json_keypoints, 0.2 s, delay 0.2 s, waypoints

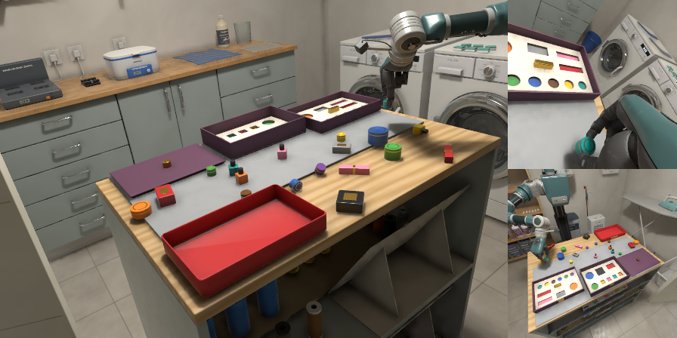R 587 -192 94, 0 -1 -100, 80 -60 1, 10, tips 15 28 124, 16 62 125, 7 44 64, -10 41 58, -22 41 52. Base. Camera -143 637 449, 79 -42 -45, -51 -85 -10
{"arm": {"points": [587.3, -191.0, 213.8, 575.3, -183.4, 93.7, 599.1, -201.2, 93.9], "thumb": [15.0, 28.3, 123.8], "index": [16.2, 62.1, 125.1], "middle": [6.5, 43.9, 64.2], "ring": [-9.6, 40.6, 57.5], "little": [-21.5, 40.6, 52.1]}, "base": [0.0, 0.0, 0.000]}

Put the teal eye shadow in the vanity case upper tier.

{"arm": {"points": [639.2, -213.7, 220.3, 631.7, -209.1, 100.2, 647.7, -221.1, 100.4], "thumb": [15.9, 39.0, 121.2], "index": [17.4, 52.0, 122.0], "middle": [6.5, 44.9, 62.7], "ring": [-9.7, 41.1, 57.0], "little": [-21.5, 41.5, 51.4]}}
